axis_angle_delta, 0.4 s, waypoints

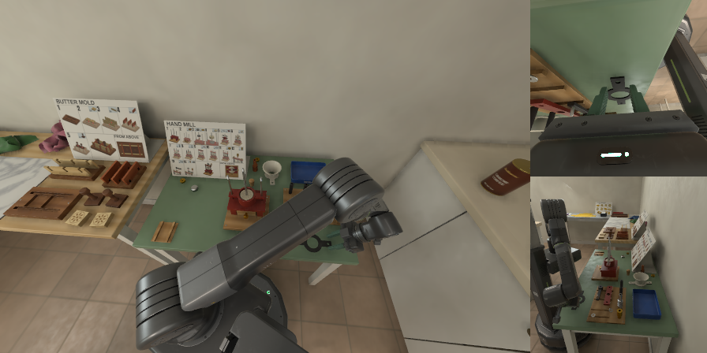R -249 -430 29, 54 25 -81, -41 91 0, 39. Base. Head -61 50. Camera -136 -70 775, 31 -56 -77, -88 -48 0

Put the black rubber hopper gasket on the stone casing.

position: 0.1 0.0 -1.5; rotation: -0.70 0.70 -0.17 0.1
base: 0.0 0.0 0.0
